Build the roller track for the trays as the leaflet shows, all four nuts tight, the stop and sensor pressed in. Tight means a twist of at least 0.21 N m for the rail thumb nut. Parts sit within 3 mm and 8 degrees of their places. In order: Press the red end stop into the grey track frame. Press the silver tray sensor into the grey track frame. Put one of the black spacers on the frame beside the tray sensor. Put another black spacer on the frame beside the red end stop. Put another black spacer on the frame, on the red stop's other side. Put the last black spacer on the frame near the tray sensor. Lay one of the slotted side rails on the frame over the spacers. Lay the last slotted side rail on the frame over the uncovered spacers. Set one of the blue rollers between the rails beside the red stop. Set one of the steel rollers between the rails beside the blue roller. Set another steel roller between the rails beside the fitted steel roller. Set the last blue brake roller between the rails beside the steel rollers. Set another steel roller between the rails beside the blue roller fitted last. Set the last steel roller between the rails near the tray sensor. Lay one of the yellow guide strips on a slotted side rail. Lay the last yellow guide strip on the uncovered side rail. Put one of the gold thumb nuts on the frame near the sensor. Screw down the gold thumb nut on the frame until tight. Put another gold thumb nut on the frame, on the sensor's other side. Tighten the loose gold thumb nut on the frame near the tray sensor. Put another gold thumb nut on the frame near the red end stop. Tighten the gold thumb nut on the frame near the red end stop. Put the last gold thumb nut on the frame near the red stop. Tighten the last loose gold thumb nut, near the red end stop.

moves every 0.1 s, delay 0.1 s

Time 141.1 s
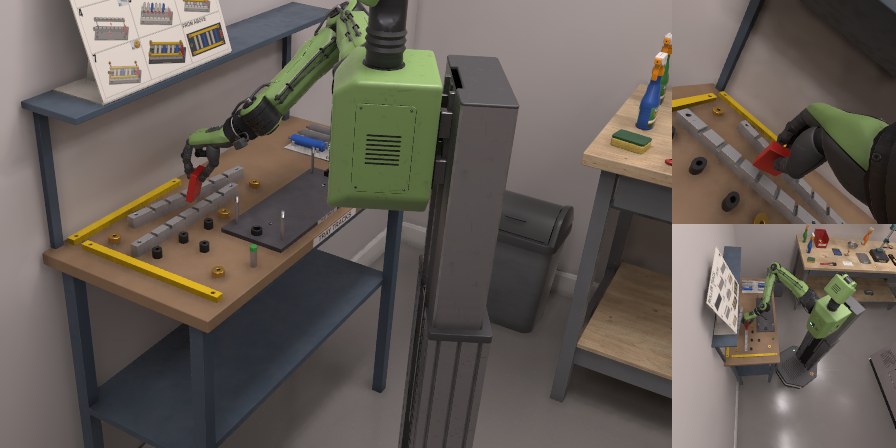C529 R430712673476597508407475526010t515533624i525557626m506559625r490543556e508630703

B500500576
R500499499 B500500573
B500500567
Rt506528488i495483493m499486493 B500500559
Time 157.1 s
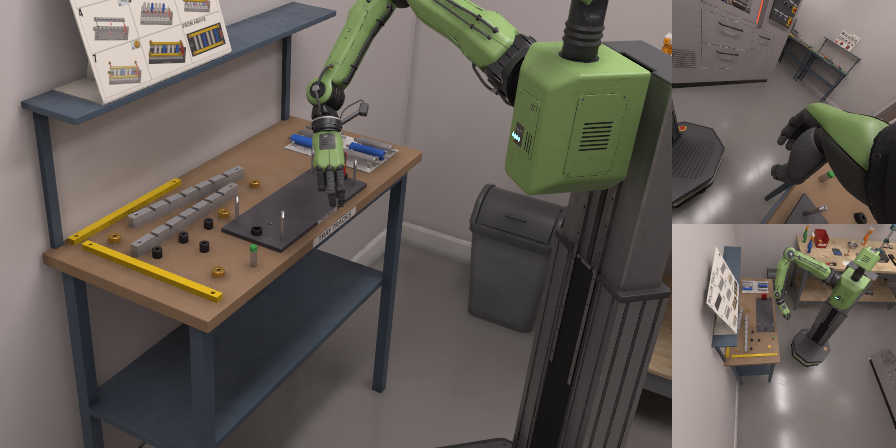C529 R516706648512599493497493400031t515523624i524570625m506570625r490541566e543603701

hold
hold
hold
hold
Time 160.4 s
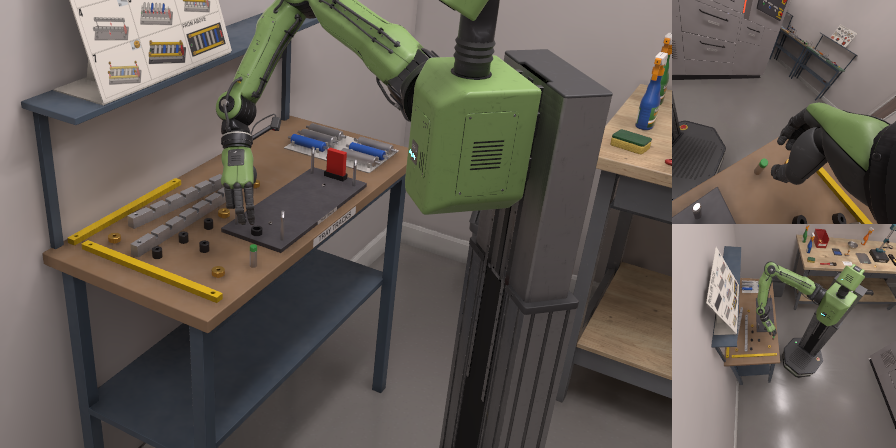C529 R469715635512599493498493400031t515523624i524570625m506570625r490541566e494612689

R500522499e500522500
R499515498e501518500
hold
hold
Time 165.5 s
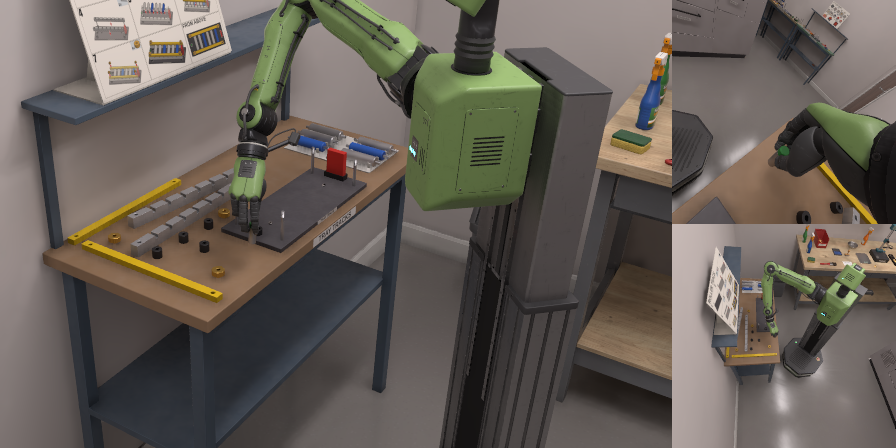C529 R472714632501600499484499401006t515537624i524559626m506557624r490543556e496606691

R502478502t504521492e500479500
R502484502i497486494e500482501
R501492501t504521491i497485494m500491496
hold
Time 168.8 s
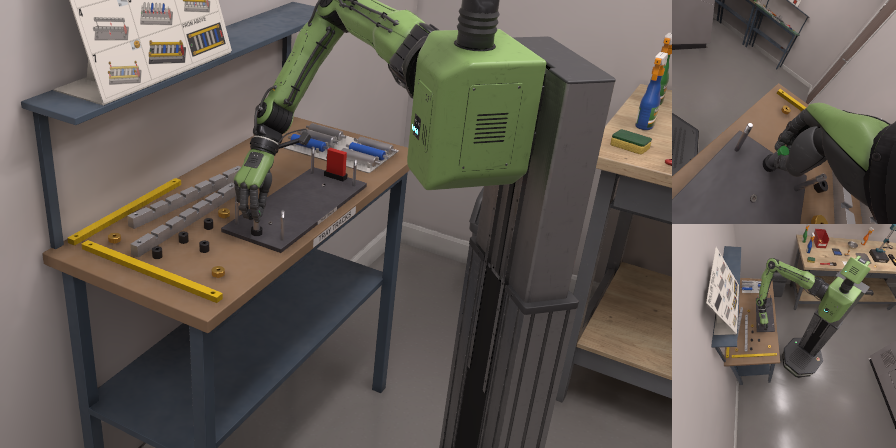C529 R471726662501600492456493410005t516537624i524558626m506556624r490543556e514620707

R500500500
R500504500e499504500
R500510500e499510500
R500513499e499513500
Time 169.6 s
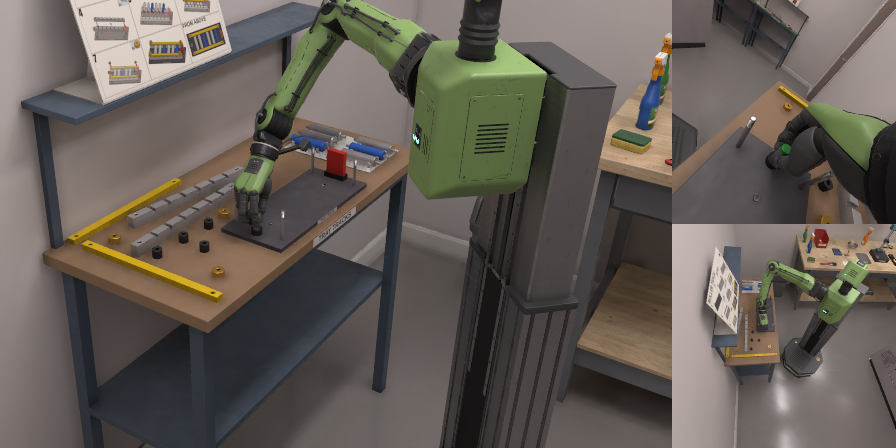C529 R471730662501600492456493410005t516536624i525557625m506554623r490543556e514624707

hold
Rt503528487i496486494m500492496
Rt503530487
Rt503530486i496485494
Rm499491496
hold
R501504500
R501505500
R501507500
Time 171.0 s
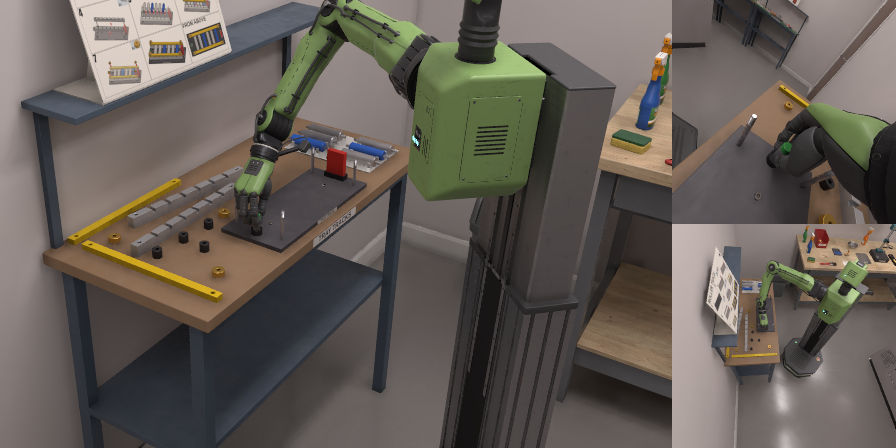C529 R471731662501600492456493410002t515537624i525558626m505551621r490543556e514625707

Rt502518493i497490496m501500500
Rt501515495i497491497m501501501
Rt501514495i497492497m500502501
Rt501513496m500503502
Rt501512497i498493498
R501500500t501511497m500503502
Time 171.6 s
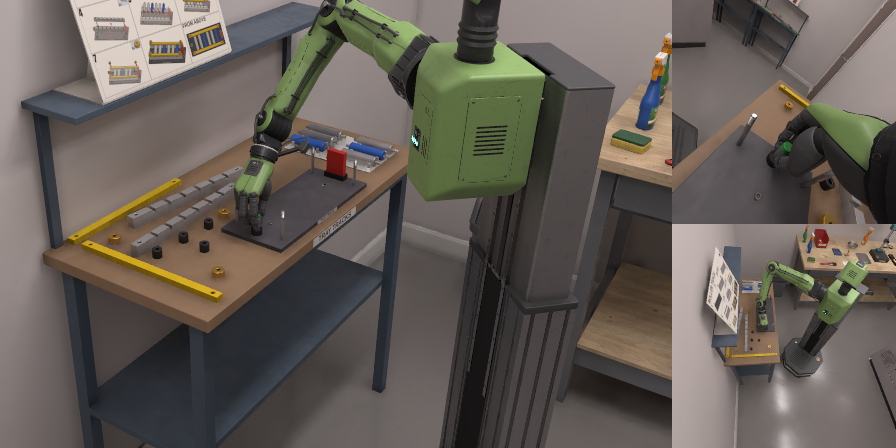C529 R471731662501600492456493410004t515536624i524559626m505551621r490543556e514626707

R501495500e501493500
R501493499t501511497e500491500
R501494499t501509497e500494500
Rm501500499
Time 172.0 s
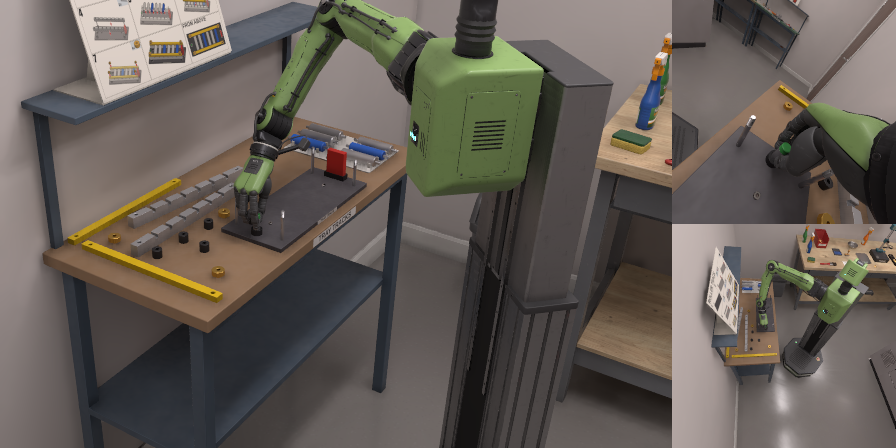C529 R471730663502600492456493410006t515536624i524560626m505554623r490543556e514623707

hold
R500498498500500500500
hold
Rt501506498i499494498m500499500
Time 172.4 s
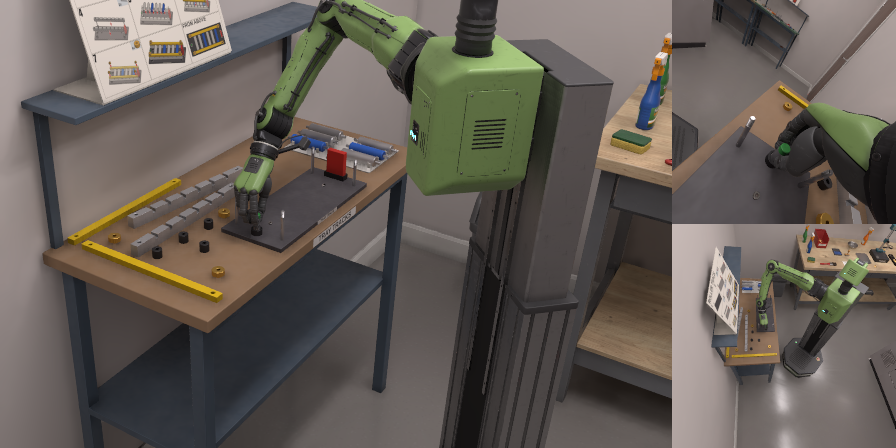C529 R471730663502600492456494410006t515536624i524560626m506555623r490543556e514623707

Rt500502499i500498499m500499500
Rt500499500i500501500m500501500
Rt500498500i500502500m500503500
Rt500497500i499504500m500504500
Rt500497500i499505500m500504500
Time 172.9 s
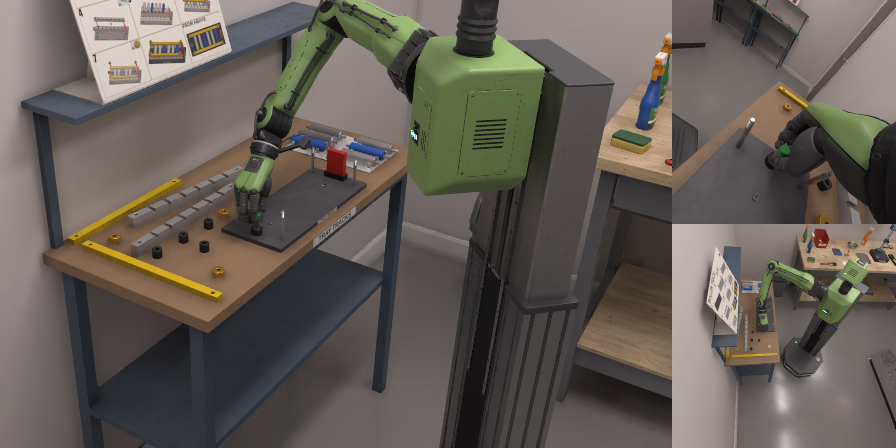C529 R471729662502600492456493410012t515533624i524563626m506558624r490543556e514623707

Rt500492500i500508500m500511501r500498504
Ri500505499m500509501r500497506
Ri500502499m500506501r500498507
Rr500500506
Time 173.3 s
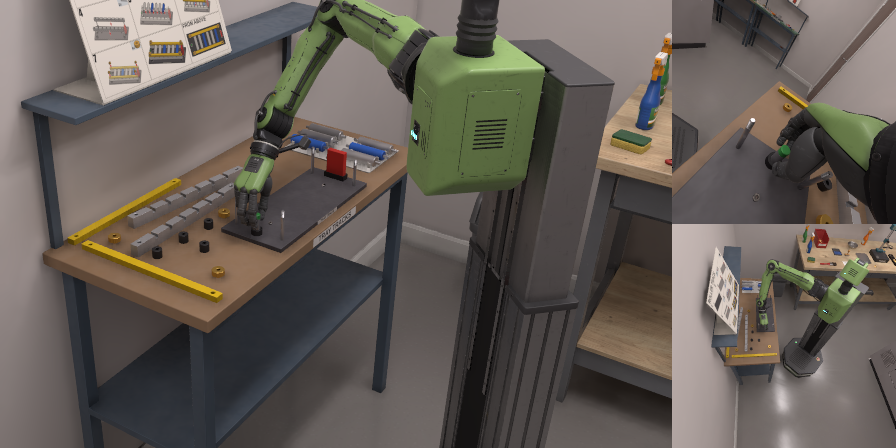C529 R471729662502600492456493410027t515526624i524569625m506568625r490540562e514623707

hold
R500495500498497498500
R498489500496493497500r500500501
R491481498495492496500
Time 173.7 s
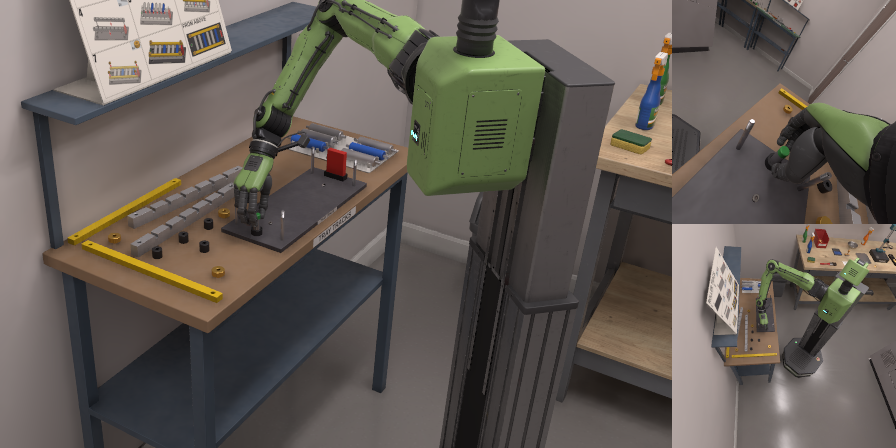C529 R471727662504599489461491409028t515525624i524569625m506568625r490540565e512622706

R484475494496495496500
R474472489499501497500
R467471484503506499500t500497500i500503500m500504500
R466469482504508500500
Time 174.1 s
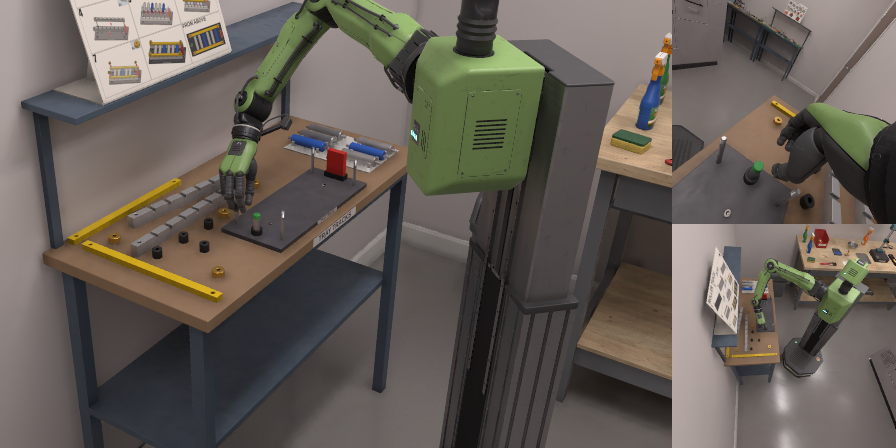C529 R460716658508599487460491409029t515525624i524569625m506569625r490540566e506614702

R468467482503507500500t500497500
R470466483502507501500
R473467484502507501500
R479472487502506501500
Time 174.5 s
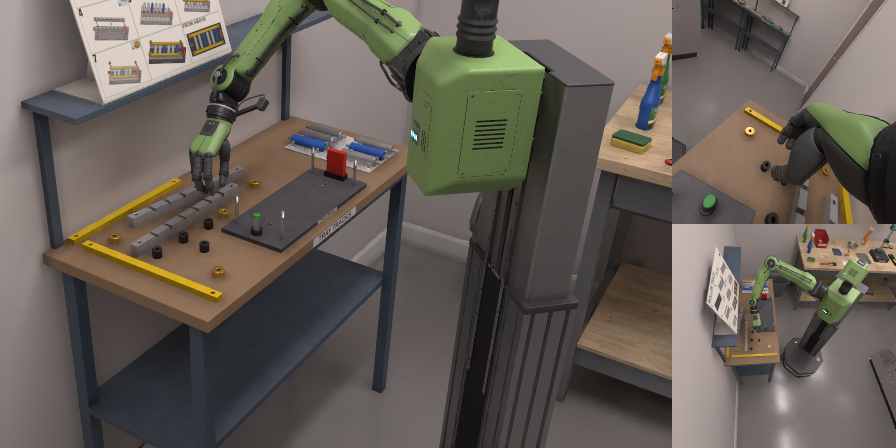C529 R447701652507599491451495413035t515522624i524572625m506572625r490540566e500603695

R485479490501504501500
R493489495
R498496499
hold
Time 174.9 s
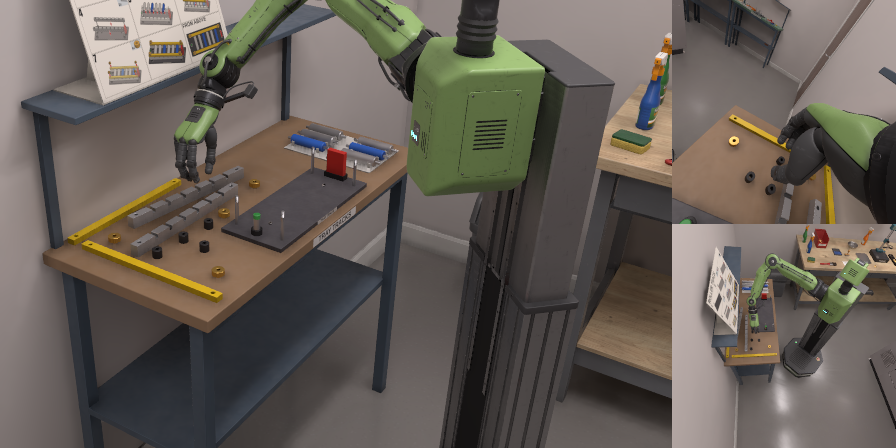C529 R443696650506599491448496415035t515522624i524572625m506572625r490540566e499599693

hold
R500501499
R500504499e500503500
R501510499e500510500
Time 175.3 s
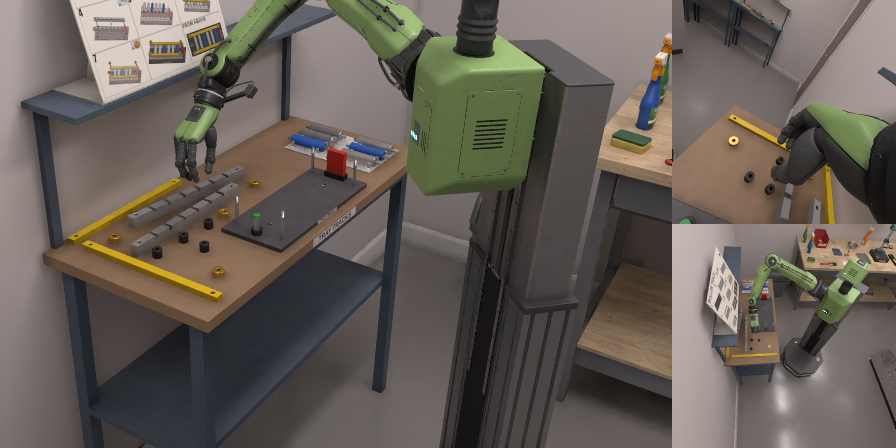C529 R443696650506599491448496415035t515522624i524572625m506572625r490540566e499600693

R500516500e500516500
R500522500e499520500
R499527500e499523500
R499528499e499524500
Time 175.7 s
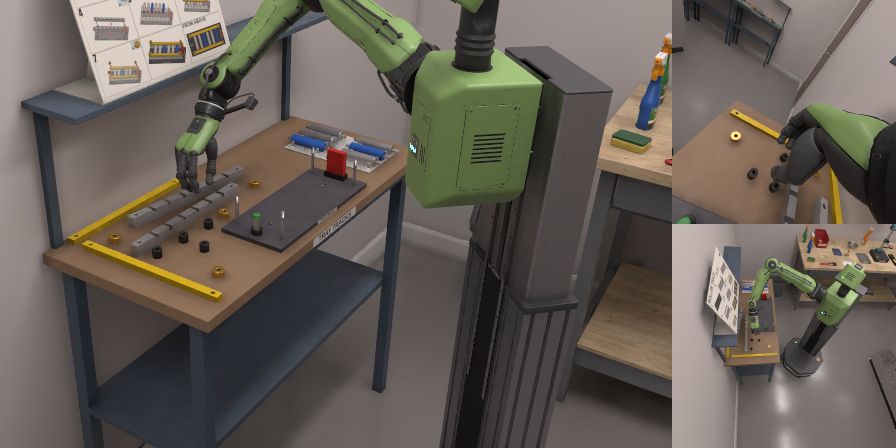C529 R443705650506599492448496415035t515522624i524572625m506572625r490540566e499608693

R499526499e499523500
R499523499e500522500
R498523499e500522500
R498523499e500522500
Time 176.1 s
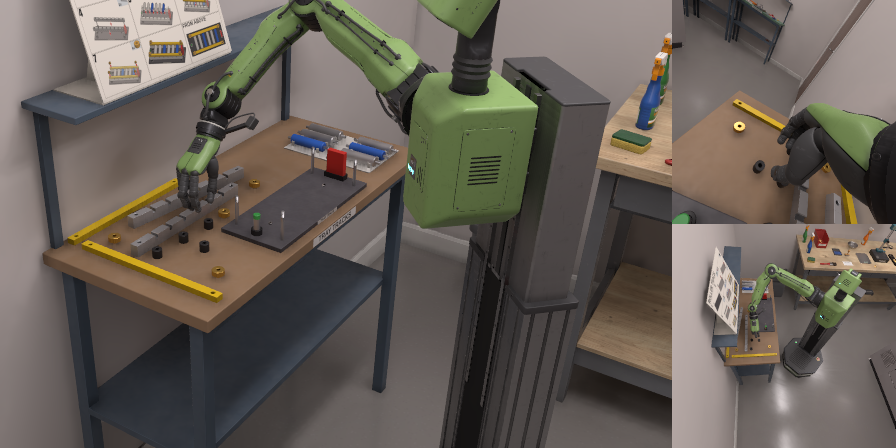C529 R443716650506600492448496415035t515522624i524572625m506572625r490540566e499619693

R499525499e500523500
R499524499e500523500
R499523499e500522500
R498520499e500521500
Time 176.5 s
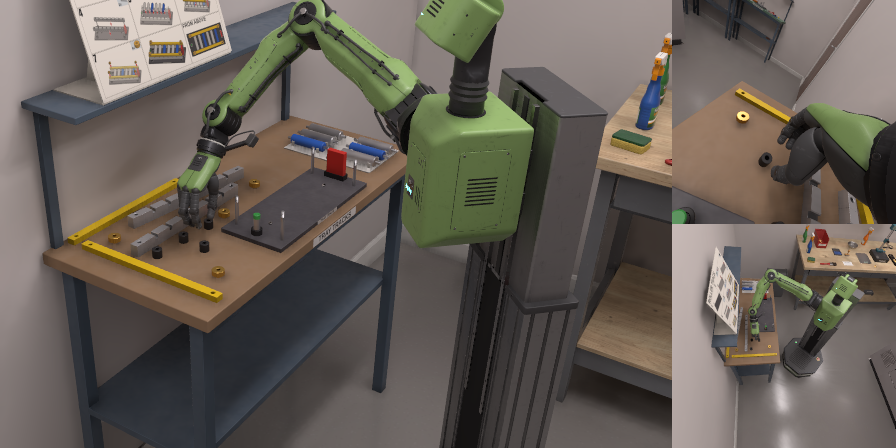C529 R443726650506600492448496415035t515522624i524572625m506572625r490540566e499629693

R498516499e500519499
R499510500e500512500
hold
hold
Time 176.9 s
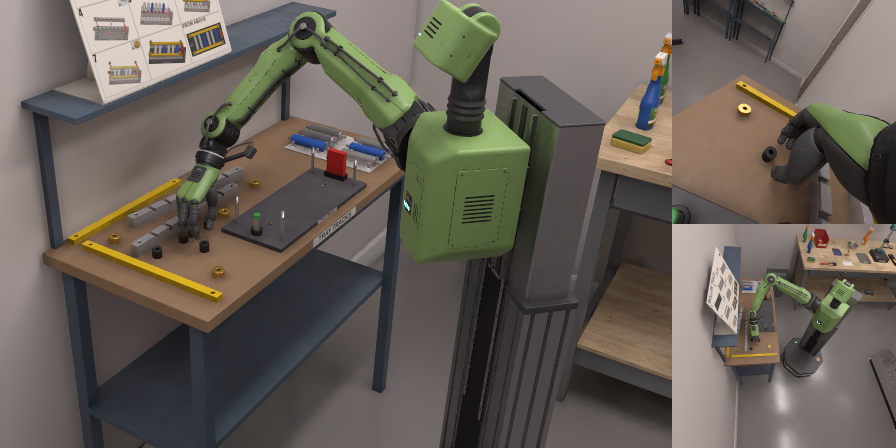C529 R442730650506599491448496415035t515522624i524572625m506572625r490540566e499634693

hold
hold
hold
hold
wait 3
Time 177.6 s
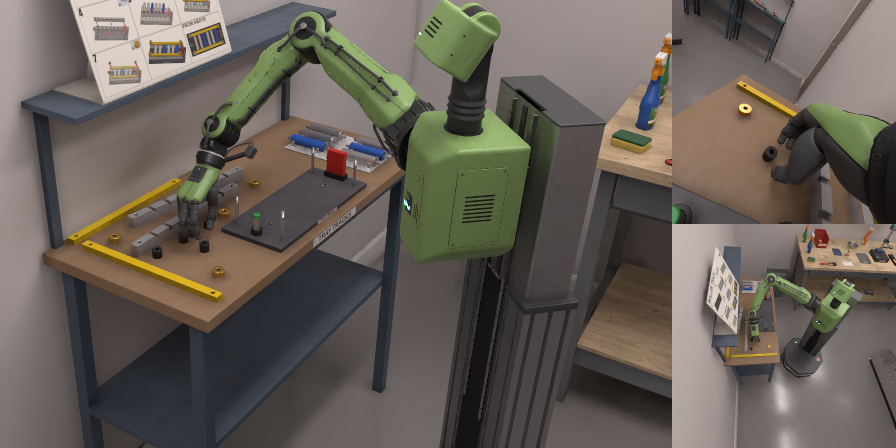C529 R443730650506599491448496415035t515522624i524572625m506572625r490540566e499634693

hold
R503503494501503500500
R505507488502506501500
R504510489503507503500
R503511494503507503500
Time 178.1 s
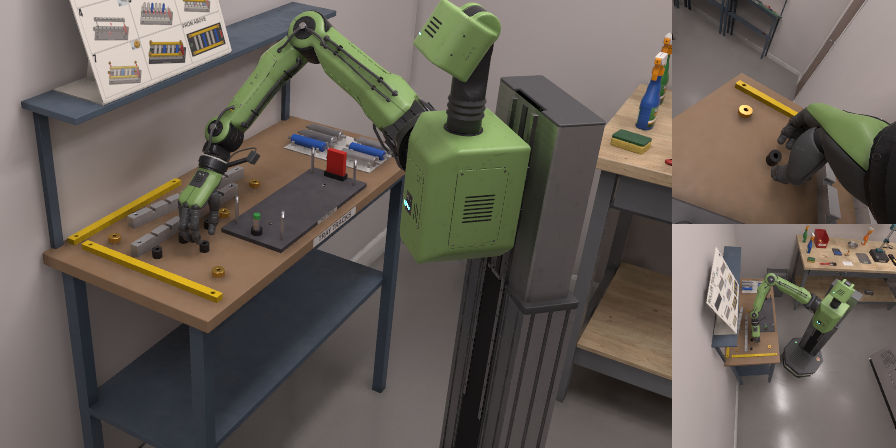C529 R444733646504600494442497418035t515522624i524572625m506572625r490540566e499634692

R502510498503507503500
R501509499504506502500
R500507499504505501500
R500505499503504501500
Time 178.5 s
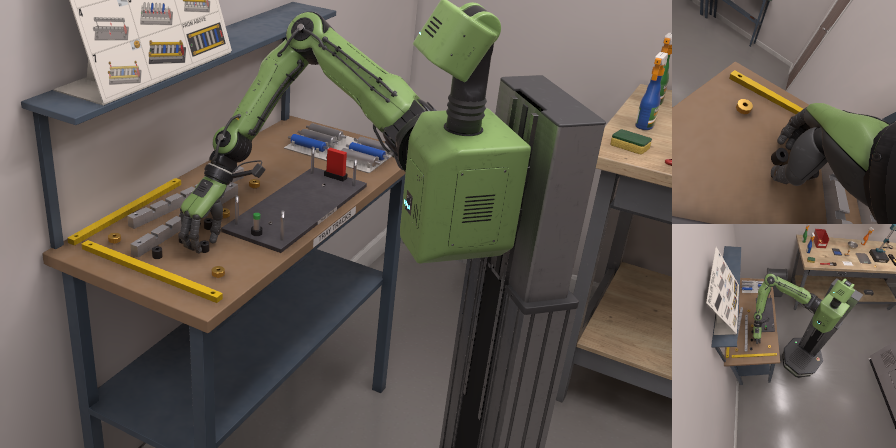C529 R444737646501600499435500424035t515522624i524572625m506572625r490540566e497634691

hold
hold
hold
Rt500505500i500495500m500496500
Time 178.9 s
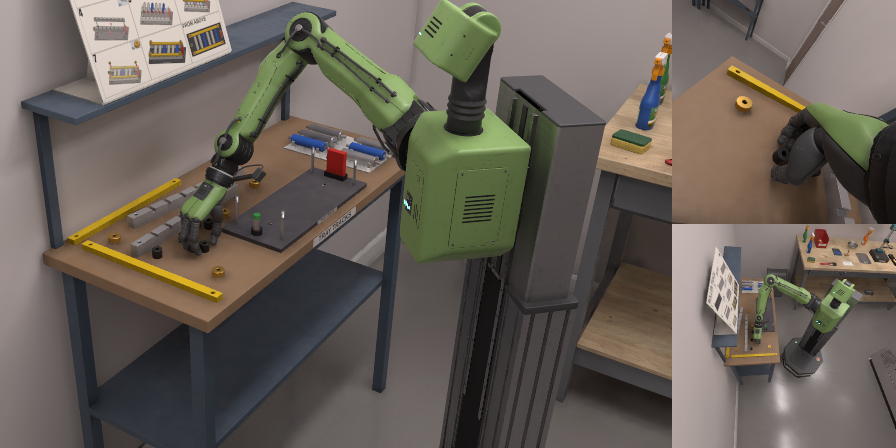C529 R444738646500600500434500425035t515522624i524572625m506572625r490540566e497634691

hold
Rt500505500i500495500m500496500
Rt500504500i500495500m500496500
Rt500504500i500495500m500496500
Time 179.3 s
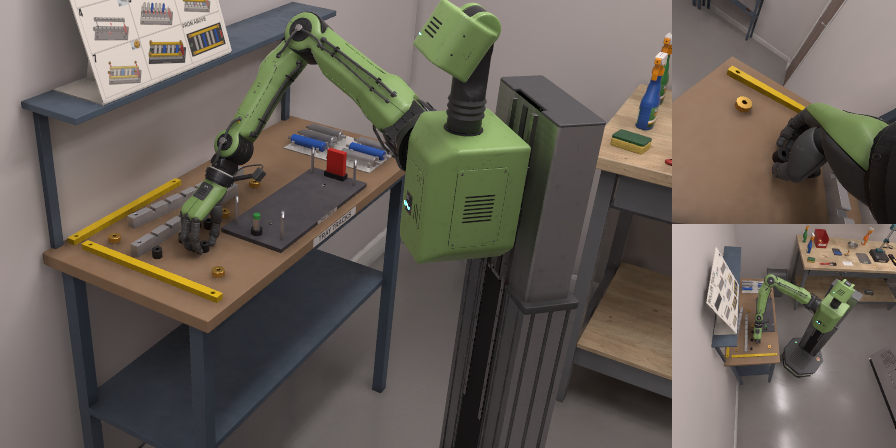C529 R444738646500600500434500425023t515528624i524565625m506567625r490540566e497634691

Rt500504500i500495500m500496500
Rt500504500i500495500m500496500
Rt500499500i500494500m500496500
Ri500500499m500496501
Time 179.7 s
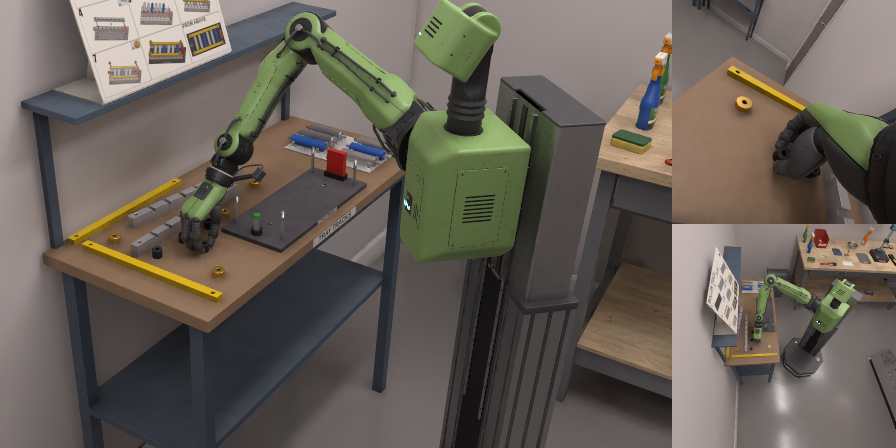C529 R444738646500600500434500425016t515530625i524561626m506562625r490540566e497634691

Rm500496500
Rm500495500
Rt501506499i499496500m500499499
Rt501510498i499494499m500498498r500500497
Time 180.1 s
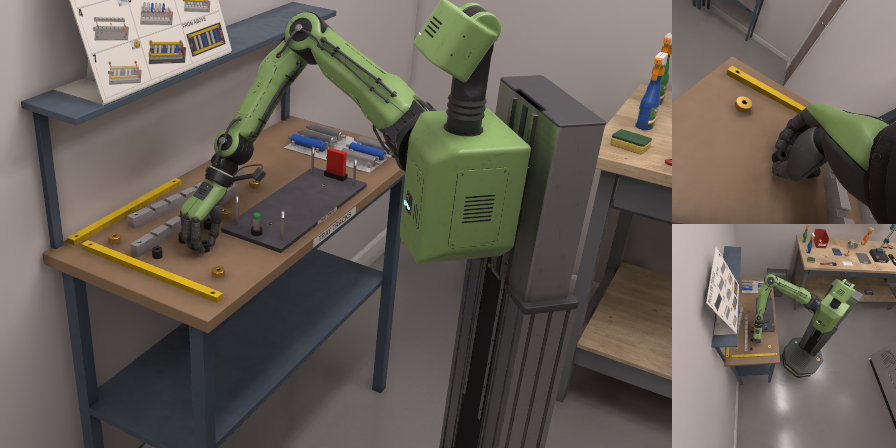C529 R444738646500600500434500425016t515528625i524561625m506559626r490540566e497634691

hold
Rt500508498r500500497
Rm500497499r500500497
hold
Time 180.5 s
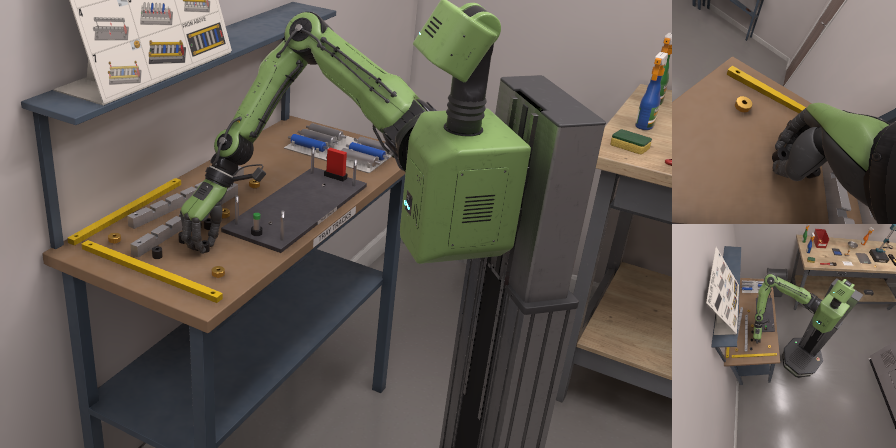C529 R444738646500600500434500425015t515530624i524559625m506560625r490540562e497634691

Rr500500497
hold
R500499500
R500496500r500501499e500496500
R500490500e500490500
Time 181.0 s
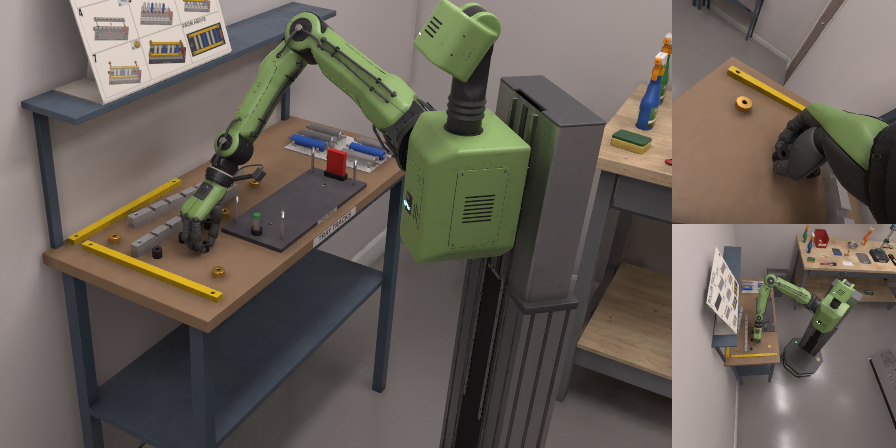C529 R444738646500600500434500425015t515530624i524559625m506560625r490540559e497633691

R501485500e500485500
R501480499r500501499e500481500
R501476500e501479501
R500472500e501477501
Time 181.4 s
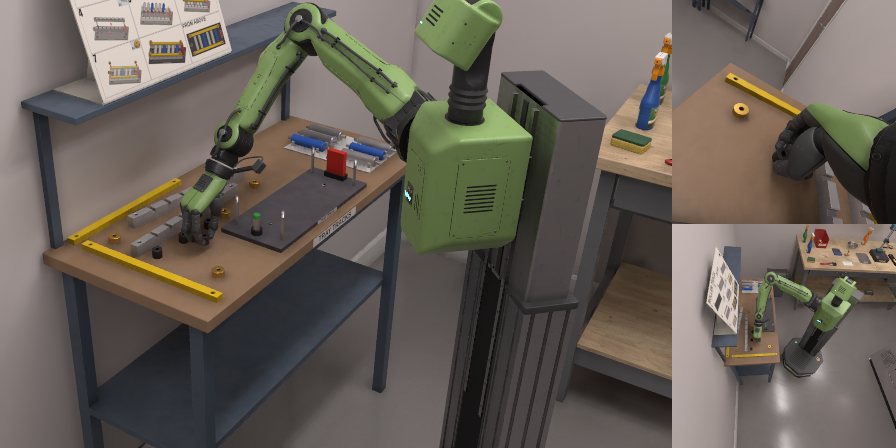C529 R444730646500600500434500425015t515530624i524559625m506560625r490542558e497625691

R501472500e501477501
R501474501e501477500
R502475501e500478500
R502475501e500478500
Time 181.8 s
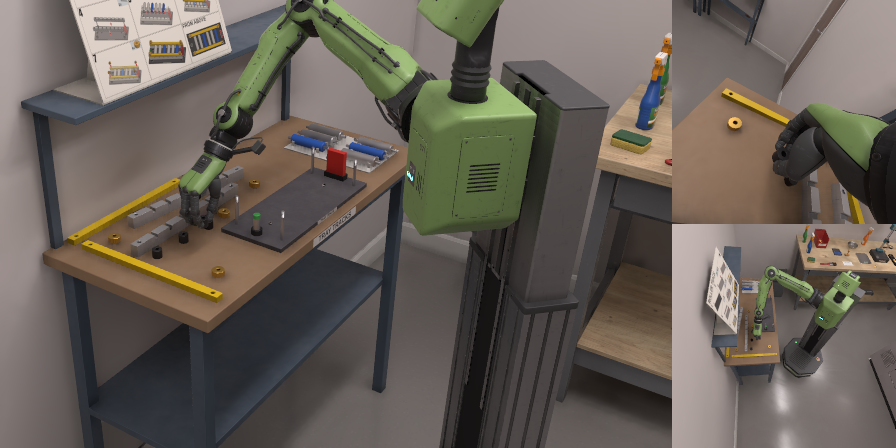C529 R444719645500600499434499425015t515530624i524559625m506560625r490542558e497615691

R502475501e500478500
R502476501e500478500
R502476501e500478500
R502474501e500477500
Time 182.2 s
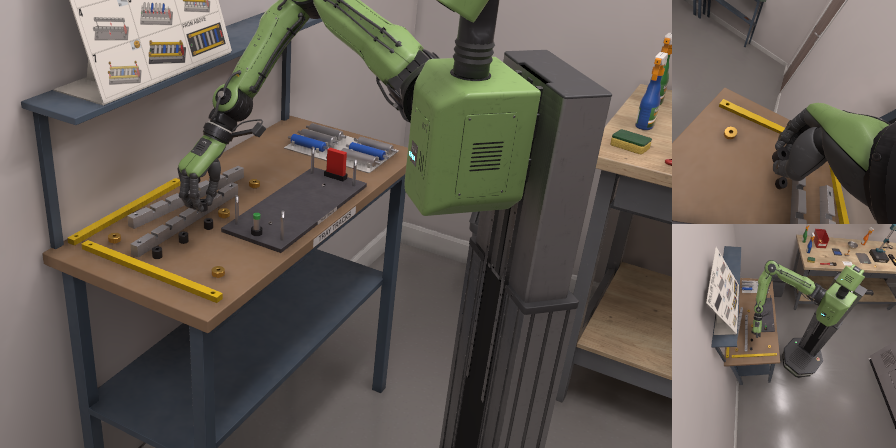C529 R444709645500600499434499425015t515530624i524559625m506560625r490542558e497605691

R501474501e500477500
R501475501e500478500
R502475501e500478500
R502476501e500478500
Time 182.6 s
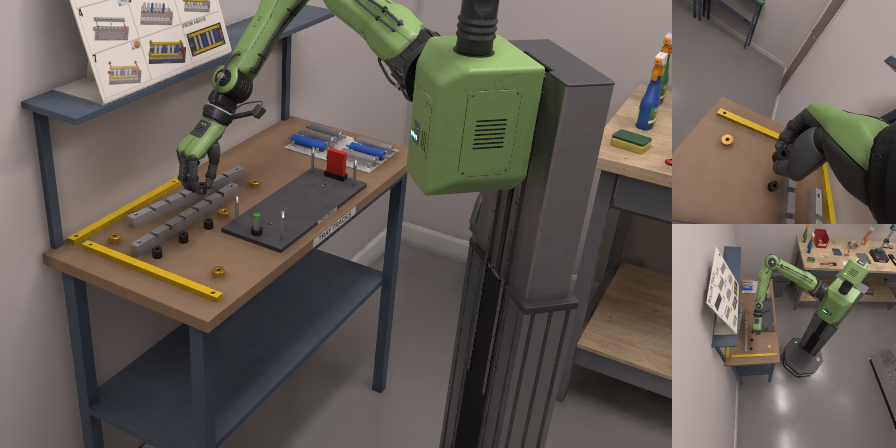C529 R444699645500600499434499425015t515530624i524559625m506560625r490542558e497595691

R502476501e500478500
R502475501e500478500
R502475501e500478500
R502476501e500478500
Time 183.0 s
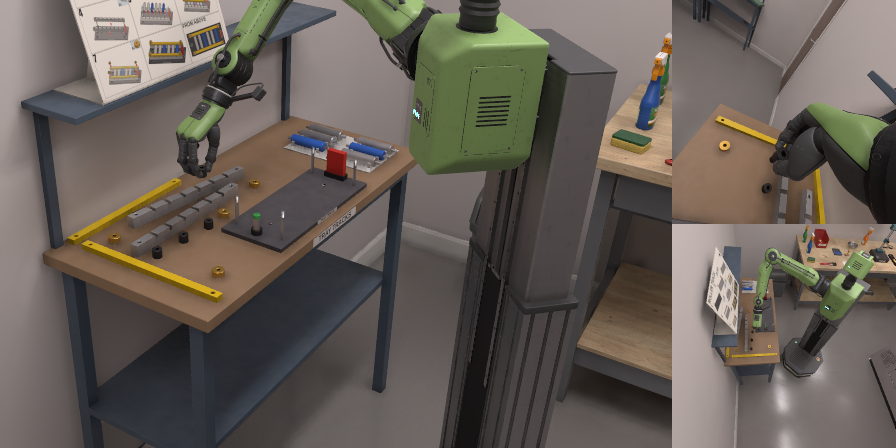C529 R444689645500600499434499425015t515530624i524559625m506560625r490542558e497585691

R502477501e500478500
R501479501e499478500
R501484501e499481499
R501489500e499488499
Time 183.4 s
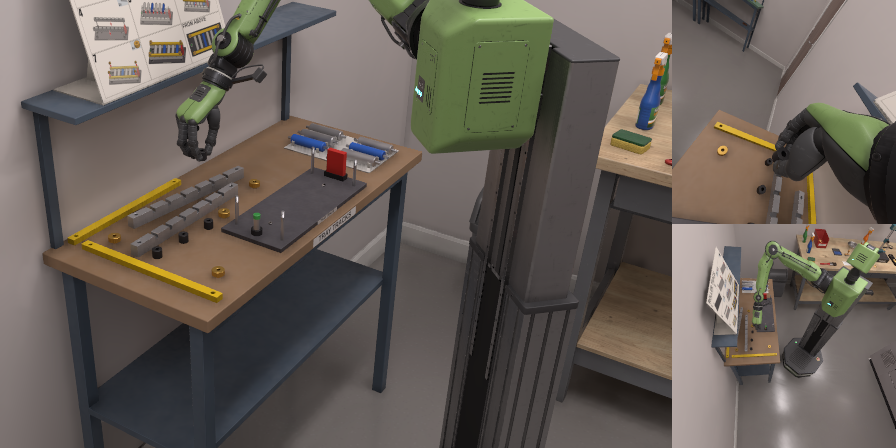C529 R444680646500600500434500425015t515530624i524559625m506560625r490542558e497576691

hold
hold
hold
hold
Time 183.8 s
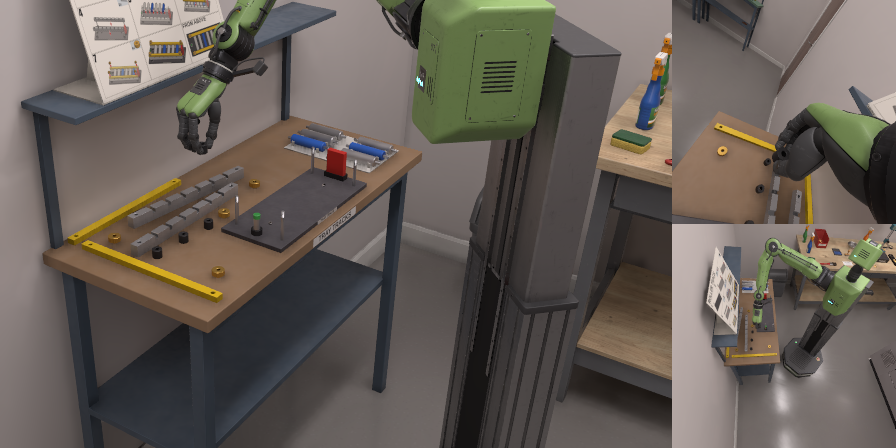C529 R444679646500600500434500425015t515530624i524559625m506560625r490542558e497575691

hold
R509511503500502500500
R520523507499503499500
R529533511500505499500
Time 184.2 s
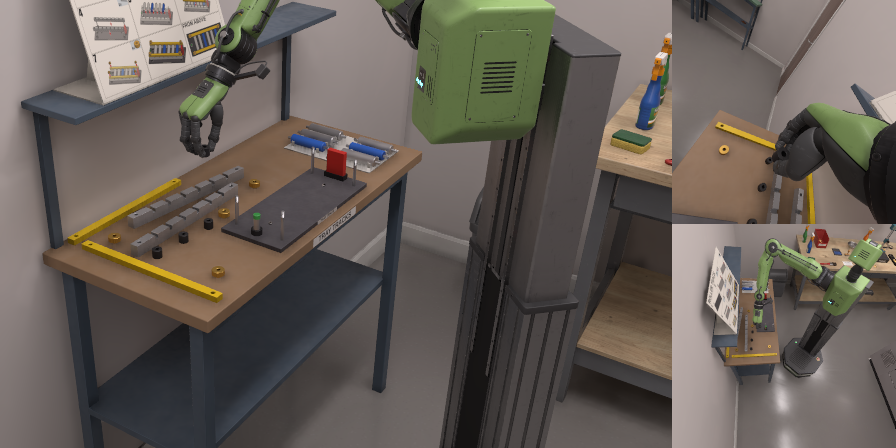C529 R448684647501600499432500426015t515530624i524559625m506560625r490542558e499579694

R534537514501507499500
R538537514503508499500
R540534514504508500500
R542532514506508500500t501508498i499494499m500496498r500500499
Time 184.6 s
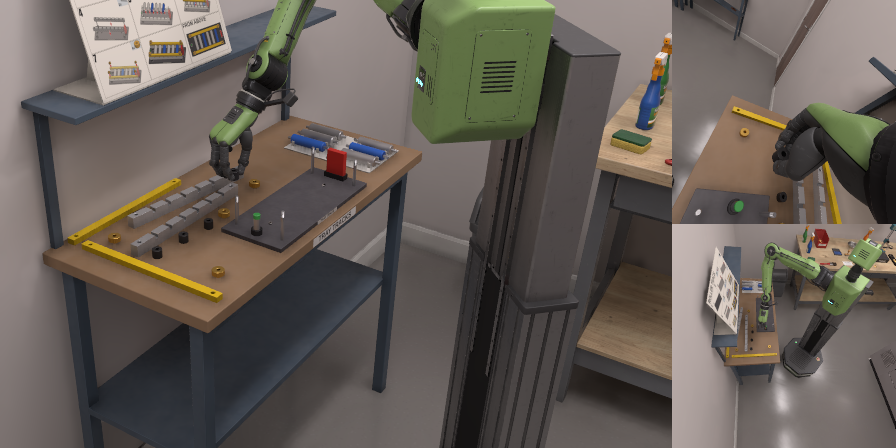C529 R464699652502600503424503435015t514530624i524559625m506560625r490542558e508592703

R542529516507508499500i499495499r500501499
R539524517507508499500
R534520516505507499500t501507498m500497499
R522515511501503499500
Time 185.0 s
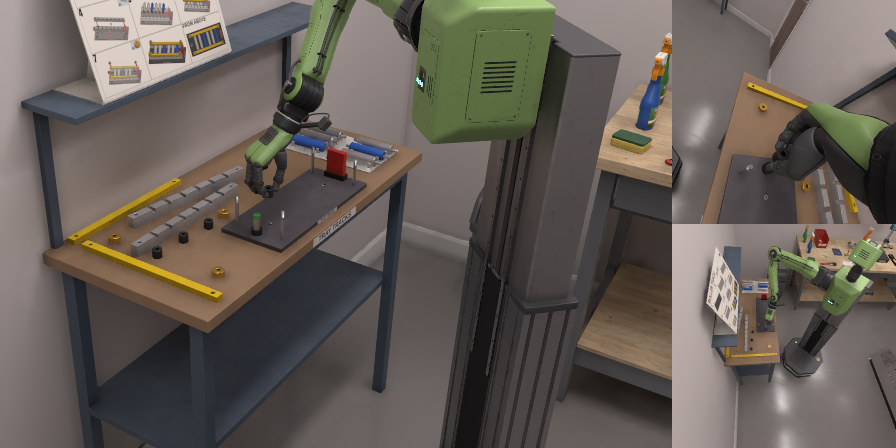C529 R481710659504599511417509444015t515530624i524559626m507560625r490543557e521604710

R510510505498498499500
R502506502497497499500
R500504501498497499500
hold
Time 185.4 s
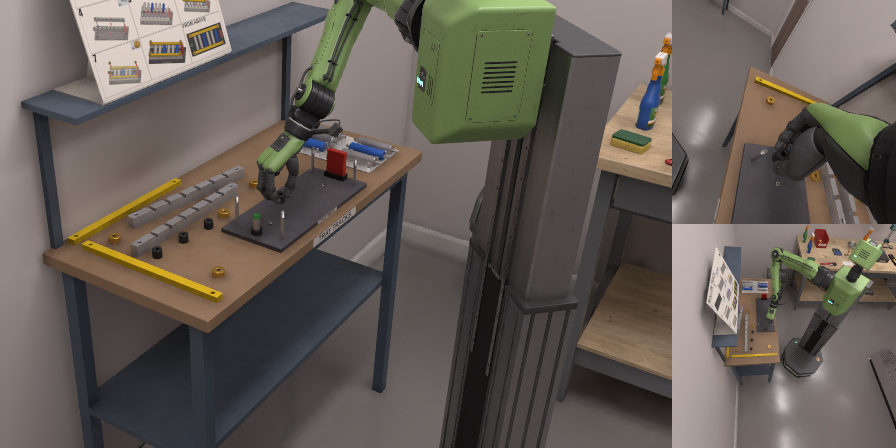C529 R484713660505600508419508441015t515529624i524559626m507560625r490543557e526607711

hold
hold
hold
hold
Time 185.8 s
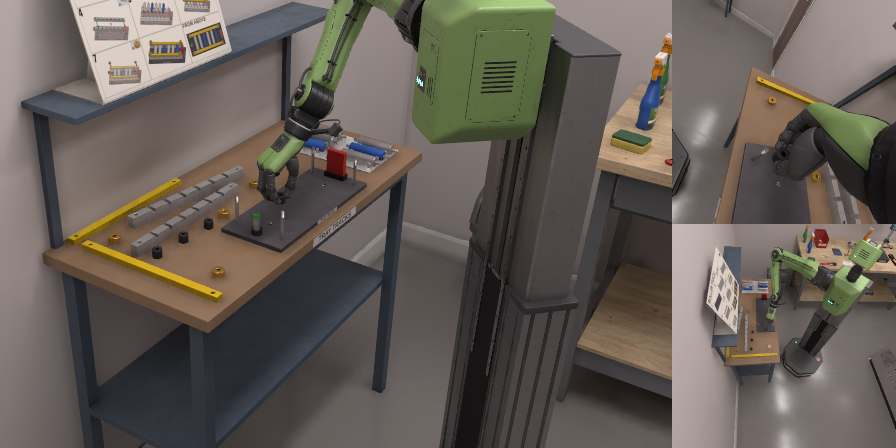C529 R484713660505600508420508441015t515529624i524559626m507560625r490543557e526607711

R501501495491494499500
R503501492484489499500
R505500492487494501500
R505500493493502503500t502509498i499494498
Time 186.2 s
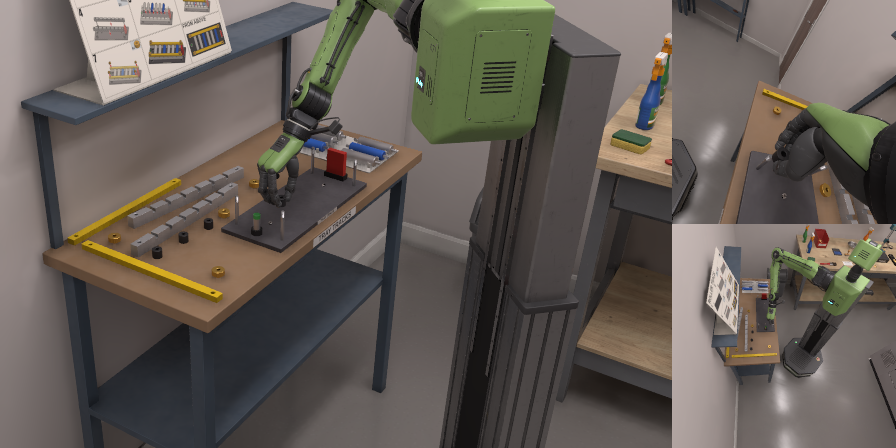C529 R485714657504600493425498433015t515529624i524559626m507560625r490543557e530610712

R503500494497504503500t502507499i499495498m499497499
hold
hold
Rm500498499r500499501
